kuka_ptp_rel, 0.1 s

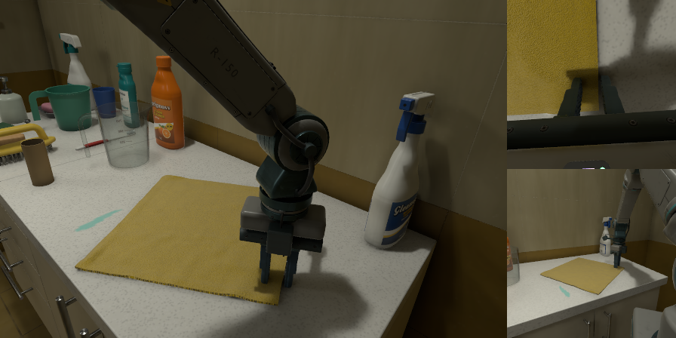R joints 66 45 -5 90 5 45 -60, 257 -531 14, 0 1 -100, -24 -97 -1, 24. Torso joints 494. Camera -105 -457 372, 89 -8 -44, -7 -100 4

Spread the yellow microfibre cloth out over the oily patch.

PTP_REL {A1 -0.47, A2 -0.05, A3 -0.31, A4 0.16, A5 -0.28, A6 0.26, A7 0.48}
GRIP(0.2)
